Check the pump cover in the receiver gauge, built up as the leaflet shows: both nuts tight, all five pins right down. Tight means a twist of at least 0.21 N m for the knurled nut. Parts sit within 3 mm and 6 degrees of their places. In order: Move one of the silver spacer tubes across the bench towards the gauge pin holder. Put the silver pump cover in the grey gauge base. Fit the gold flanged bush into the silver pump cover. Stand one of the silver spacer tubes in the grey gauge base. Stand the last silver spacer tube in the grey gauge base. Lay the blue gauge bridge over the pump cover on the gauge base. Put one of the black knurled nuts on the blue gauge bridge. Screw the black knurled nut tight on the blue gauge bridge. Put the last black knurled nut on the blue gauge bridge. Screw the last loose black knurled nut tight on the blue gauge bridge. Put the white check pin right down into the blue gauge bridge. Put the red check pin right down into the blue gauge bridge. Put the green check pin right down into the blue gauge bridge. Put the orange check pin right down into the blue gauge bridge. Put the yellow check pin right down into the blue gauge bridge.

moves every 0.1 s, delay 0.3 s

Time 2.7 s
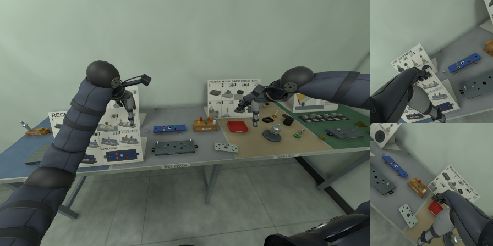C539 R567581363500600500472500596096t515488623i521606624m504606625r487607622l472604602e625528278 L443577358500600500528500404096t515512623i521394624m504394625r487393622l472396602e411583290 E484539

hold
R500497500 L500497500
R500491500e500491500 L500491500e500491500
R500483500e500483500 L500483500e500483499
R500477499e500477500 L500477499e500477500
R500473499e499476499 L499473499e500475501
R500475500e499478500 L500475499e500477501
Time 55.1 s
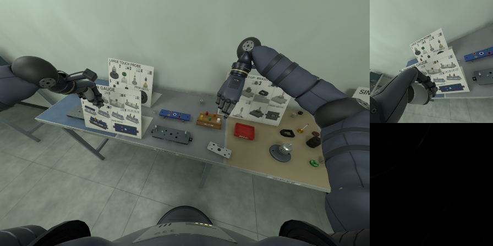C550 R543590341500600500451500413027t515518625i515576625m506544575r490540566l479539560e600559308 L409587349500600501518500402000t515455623i524450625m506449625r490457556l478458551e364549260 E500550

hold
hold
Rt500498500i500503500m500500501
Rt499491501i502511502m499502515
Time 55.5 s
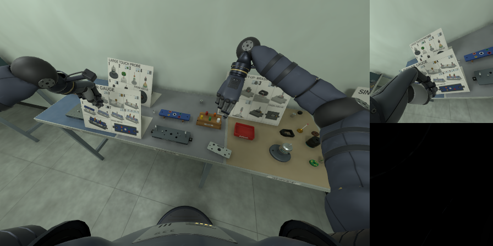C550 R543590341500600500451500413027t515518625i515576625m506544575r490540566l479539560e600559307 L409588348501600500518500402000t515455623i524450625m506449625r490457556l478458551e365549259 E500550

Rt499480501i504518501m498515536
Rt500475499i507524499m499546547
Rt501479497i506516498m501558533
Ri505511497m502541513
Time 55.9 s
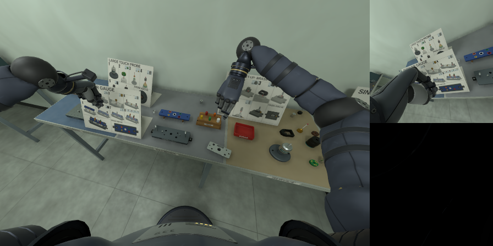C550 R543590341500600500451500413032t515515625i515580626m506544578r490540566l479539560e600559307 L409588348500600500518500402000t515455623i524450625m506449625r490457556l478458551e364549260 E500550

Ri502504499m501523501
hold
Ri500501500m500505500
hold
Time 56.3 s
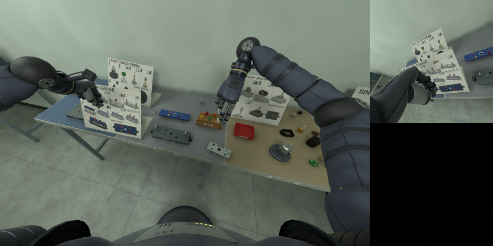C550 R543590341500600500451500413096t515489623i523604624m506599625r490540566l479539560e600559307 L409587348500600500518500402000t515455623i524450625m506449625r490457556l478458551e364549260 E500550

R501501500t500503501i500498501m500498500
R506510498i500497501m500497500e506497497
R513523497t499505502i500498501m500498500e513496492
R515537497500499500500t499506502i500498501e513506490
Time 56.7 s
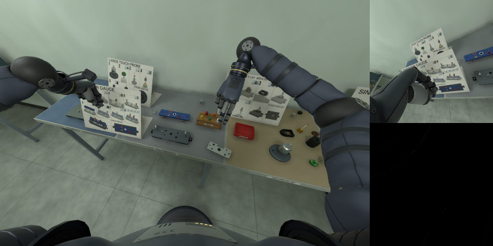C550 R543590341500600500451500413096t516488623i524606624m506606625r490540566l479539560e600559307 L409588348500600500518500402000t515455623i524450625m506449625r490457556l478458551e364549260 E500550

R512548498t500510502i500496501m500498500r500500499l500500499e508517492
R508554499t500502500i500496500m500495500r500500501l501500500e504521494
R504554500t500499500i500501500m500499500r500500501e501520496
R502553499t500505500i500498500m500496500r500500499l500500499
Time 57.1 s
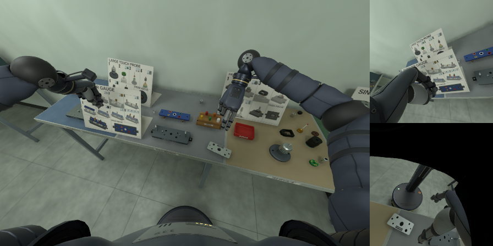C550 R548602340500600500452500412095t515494625i524603625m506604625r490540566l479539560e604560305 L409588349501600501518500402000t515455623i524450625m506449625r490457556l478458551e364549260 E500550

R502552498500499500500t500501500i500496500m500496500r500500499l499500500
R503552498t500503500i500496500m500497500l500500499
R502552498t500496499i500507498r500500501l500500501
R501550498t500499499i501506498m500498500e492521498
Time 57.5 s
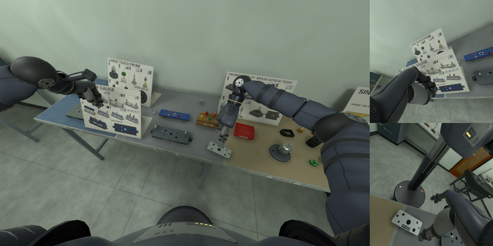C550 R550628340501600500452500412082t515500626i523596627m506598625r490540565l479539559e604571302 L409588348501600500518500402000t515455623i524450625m506449625r490457556l478458551e365549259 E500550

R500547499t500501499m500497500e491517499
R500538500i500502499
R500527501t500501500i500503498
R500515501i500504498
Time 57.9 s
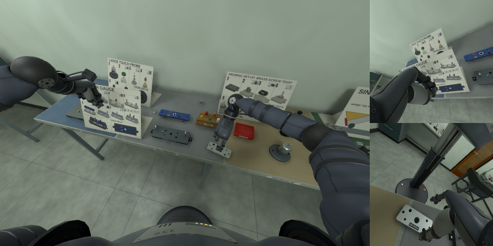C550 R550647339500600499452500412084t515498625i523597627m506597625r490540566l478539560e602579302 L409587348500600501518500402000t515455623i524450625m506449625r490457556l478458551e364549260 E500550

Rt500501500i500508498
Rt500507501i500506499m500497500r500500499l501500499
Rt500499500i501503498m501500500r500499500l501500500
Rt500498500m500501500r500500501
